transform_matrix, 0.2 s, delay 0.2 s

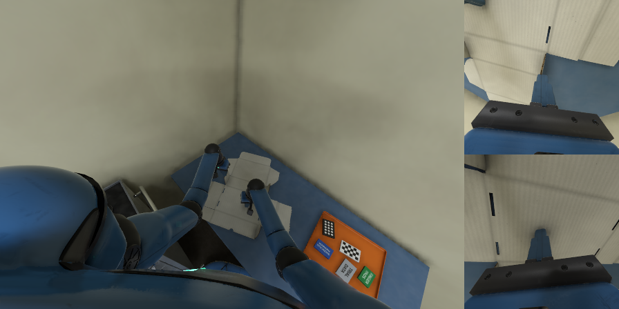R 477 56 16, 2 13 -99, -32 94 11, 0. L 595 224 87, 14 -20 -97, 5 98 -20, 0. Base. Camera 95 23 894, 62 19 -76, 30 -95 0
right matrix: -0.946 -0.323 0.016 0.477 -0.319 0.939 0.127 0.056 -0.056 0.115 -0.992 0.016; gripper: 0.000
left matrix: -0.990 0.047 0.136 0.595 0.019 0.980 -0.200 0.224 -0.143 -0.196 -0.970 0.087; gripper: 0.000
base: 0.000 0.000 0.000

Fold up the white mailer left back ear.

right matrix: -0.947 -0.321 0.004 0.476 -0.318 0.940 0.124 0.053 -0.044 0.117 -0.992 0.004
left matrix: -0.997 0.030 0.077 0.592 0.023 0.996 -0.087 0.167 -0.079 -0.085 -0.993 0.038
base: 0.000 -0.001 -0.001
